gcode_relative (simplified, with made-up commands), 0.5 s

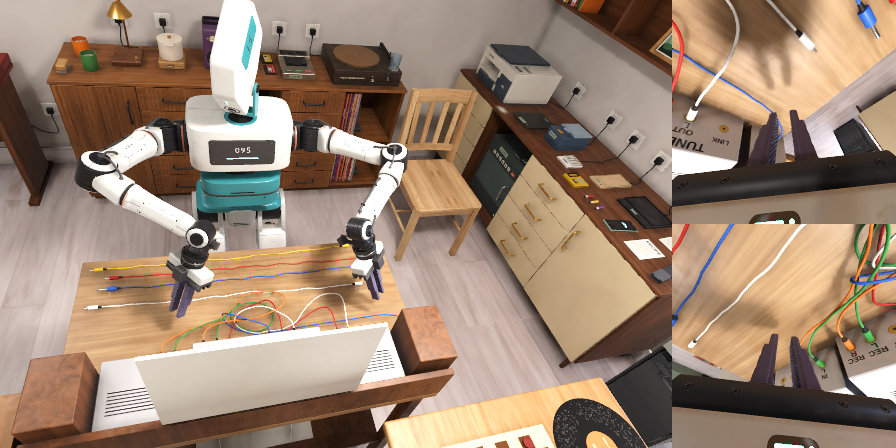R 543 -213 86, 28 -32 -91, 77 64 1, 20. L 561 388 88, 27 35 -89, -74 68 4, 20. Base. Camera 1222 -79 1151, -65 27 -71, 23 96 16

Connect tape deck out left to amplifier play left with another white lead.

T1 G91 G1 X-31.4 Y-96.0 Z-4.4 A-0.1 B0.0 C-20.1 S19.9
T2 G91 G1 X-31.6 Y-24.1 Z-4.6 A-0.9 B-0.7 C19.3 S19.9
